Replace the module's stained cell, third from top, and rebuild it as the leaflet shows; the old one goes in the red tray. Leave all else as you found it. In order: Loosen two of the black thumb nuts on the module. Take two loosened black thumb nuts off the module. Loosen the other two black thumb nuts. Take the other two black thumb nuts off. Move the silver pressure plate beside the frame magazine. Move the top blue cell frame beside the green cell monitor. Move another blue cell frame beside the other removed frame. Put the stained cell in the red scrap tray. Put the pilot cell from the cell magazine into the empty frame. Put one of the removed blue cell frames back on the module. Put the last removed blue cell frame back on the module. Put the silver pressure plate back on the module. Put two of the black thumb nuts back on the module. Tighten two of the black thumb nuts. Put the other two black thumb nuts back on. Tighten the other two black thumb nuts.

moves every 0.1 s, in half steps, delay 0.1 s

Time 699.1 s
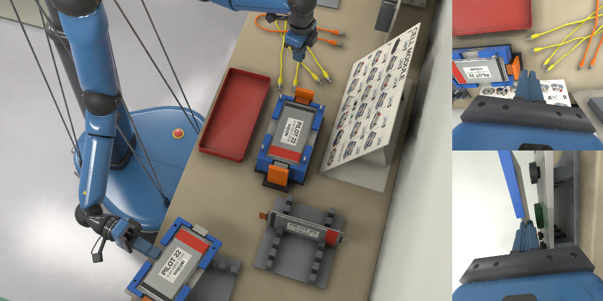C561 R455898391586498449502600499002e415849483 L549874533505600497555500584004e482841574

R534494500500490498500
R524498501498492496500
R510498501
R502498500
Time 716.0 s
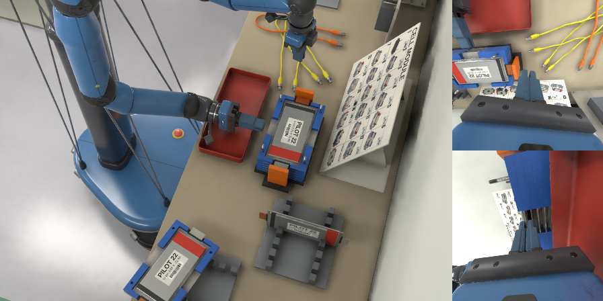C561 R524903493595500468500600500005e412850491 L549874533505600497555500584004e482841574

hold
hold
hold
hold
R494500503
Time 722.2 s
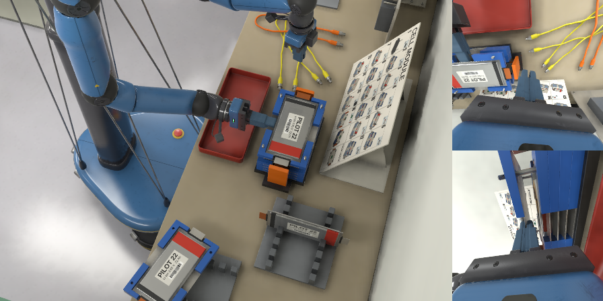C561 R532894490595501468500600501002e411850491 L549874533505600497555500584004e482841574

R500464500
R500464502
R500468502
R498478500
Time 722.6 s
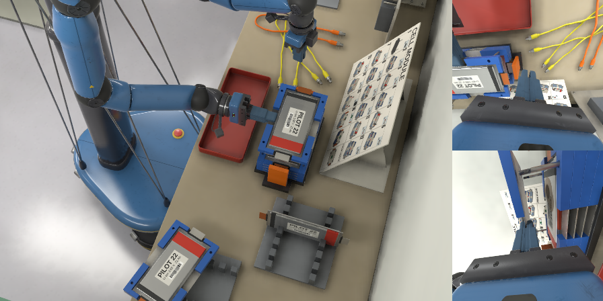C561 R532887490595500468500600500002e408849490 L549874533505600497555500584004e482841574

R498486500
hold
hold
hold
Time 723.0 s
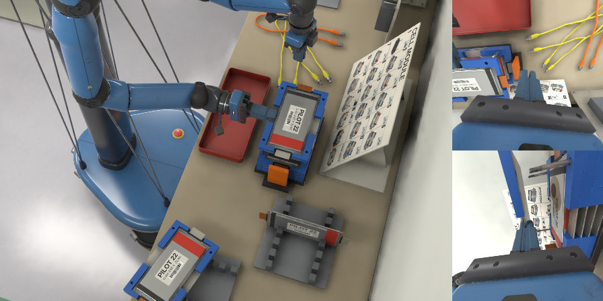C561 R532885490595500468500600500002e407849490 L549874533504600497555500584004e482841574

hold
hold
R496492502
hold
R498494500
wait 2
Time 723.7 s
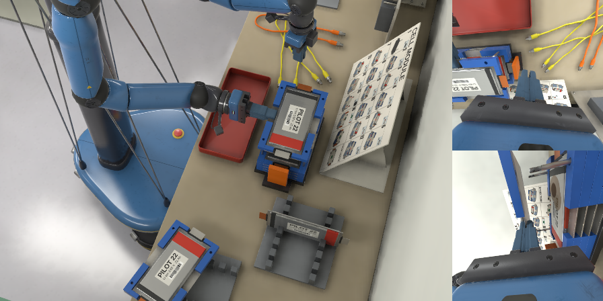C561 R532885490595500468500600500002e407849490 L549874533505600497555500584004e482841574

R495494487
R489494469498502496500
R478494446498504496500
R472494425500506496500
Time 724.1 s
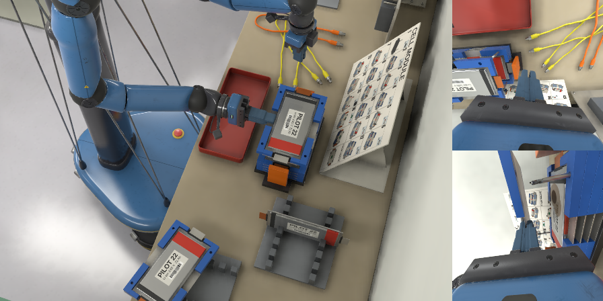C561 R530885483595500468500600500002e403849490 L549874533504600497555500584004e482841575

R468496411500508496500
R468494407498508496500
R466494405498508496500
R468494405498508496500
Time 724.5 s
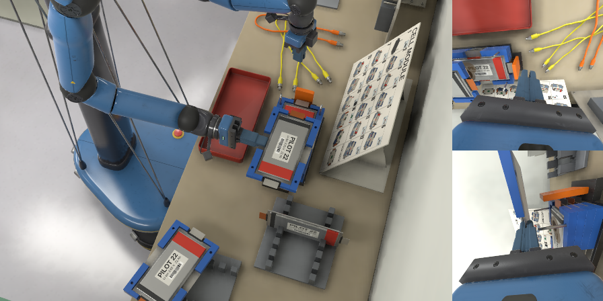C561 R523885463593500464500600500002e398848495 L549874533505600497555500584004e482841574

R468494407498508496500
R468494409499508494500
R468494407499508494500
R468494405498508496500
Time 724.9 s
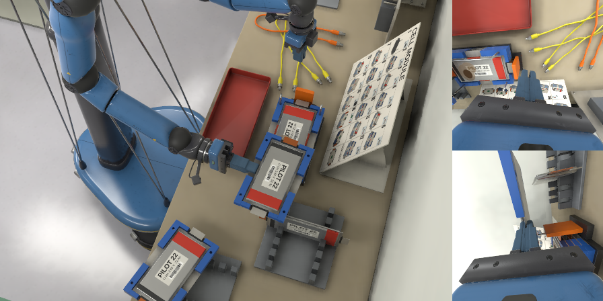C561 R516885442591500459500600500002e401848501 L549874533505600497555500584004e482841575

R467494403498508496500
R468494405500508496500
R468494405500508496500
R468492405498508496500
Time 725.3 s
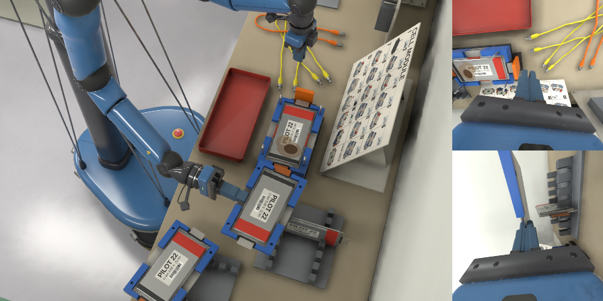C561 R509885421589500454500600500002e409849501 L549874533505600497555500584004e482841574

R468492405498508496500
R468492405498508496500
R468492405498508496500
R466494407498508496500
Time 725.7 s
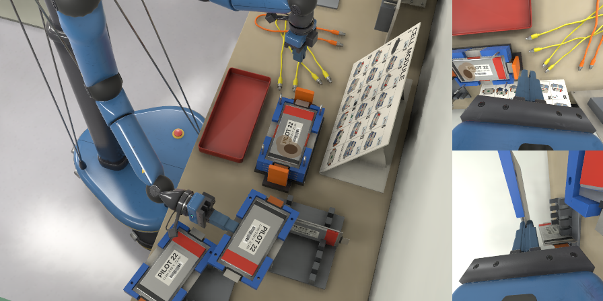C561 R502885399586499450501600500002e417850492 L549874533505600497555500584004e482841574

R466494409498506496500
R463492418498506498500
R452492443500506498500
R439494474500504496500
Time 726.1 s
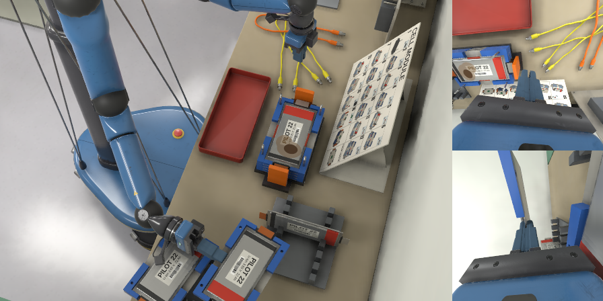C561 R493885382584500446500600500002e420849481 L549874532504600497555500584004e482841574

R428494502
R420492521
R417492529
R417494529
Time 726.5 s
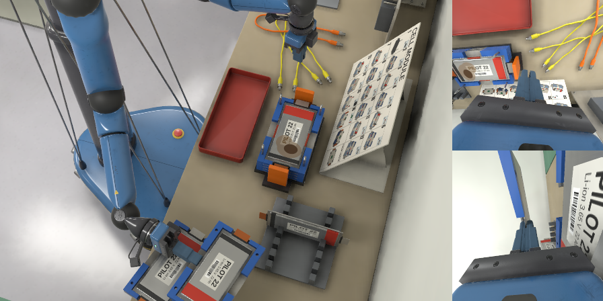C561 R476885384584500446500600500002e417850487 L549874533505600497555500584004e482841574

R417494529
R419494529
R418496527
R420500527
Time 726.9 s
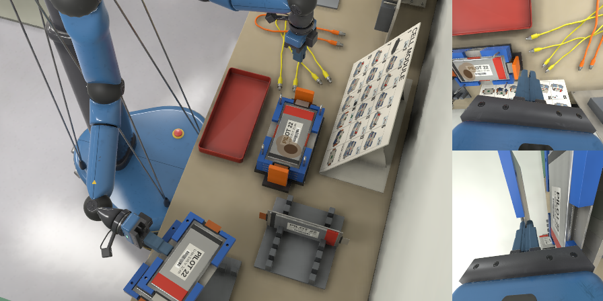C561 R457885390584500446500600500002e417850494 L549874533504600497555500584004e482841574

R436510523
R456526517
R475534509
R492534503
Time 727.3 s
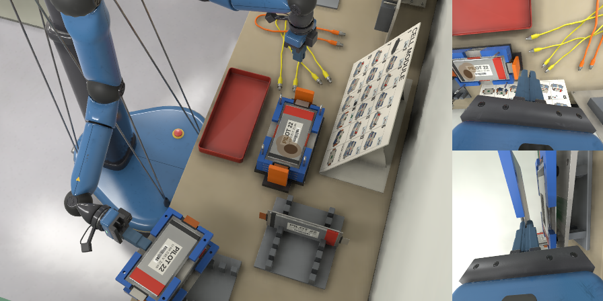C561 R446891394584499446501600500002e416850492 L549874533505600497555500584004e482841574

R500524502
R500510502
hold
hold
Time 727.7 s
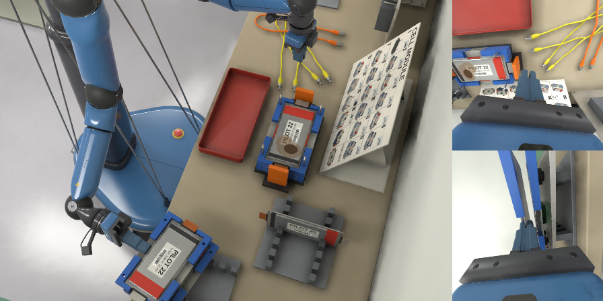C561 R446895394584499445501600500002e416850489 L549874533505600497555500584004e482841574

R500496502496500496500
R500496502
R500496502497500494500
hold
